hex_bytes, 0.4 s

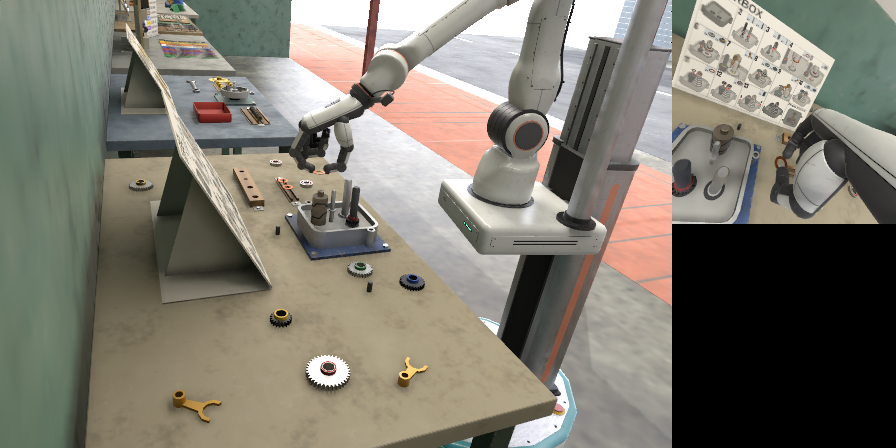R -1 433 1119, -3 100 -7, -100 -3 -6, 6, tips 24 47 154, 25 86 156, 9 63 95, -14 59 85, -31 57 77. Base. Camera 534, 4 45 89, 100 -9 0

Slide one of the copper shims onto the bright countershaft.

99B6C27147E2867995FFF800800800800800800800800800800800800800800800800800800
